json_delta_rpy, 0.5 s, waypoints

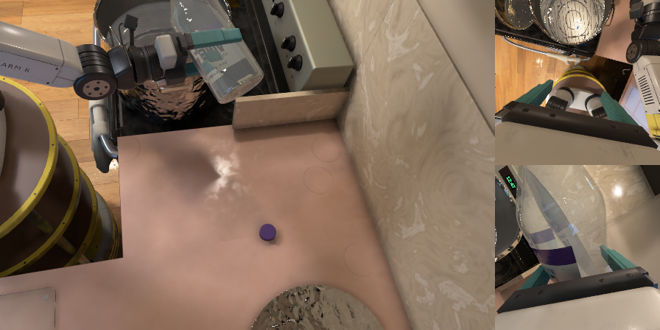R 733 -54 318, 98 20 -8, 14 -29 95, 104. L 347 79 462, 0 0 -100, 0 -100 0, 110. Camera 607 -600 883, 18 44 -88, 98 -19 10

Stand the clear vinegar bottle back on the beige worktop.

{"right": {"position": {"x": 80.0, "y": -134.1, "z": -36.2}, "rotation": {"roll": 29.3, "pitch": 13.0, "yaw": -6.0}, "grip": 0.85}, "left": {"position": {"x": 0.2, "y": -0.5, "z": 0.0}, "rotation": {"roll": 0.0, "pitch": -0.1, "yaw": 0.0}}}
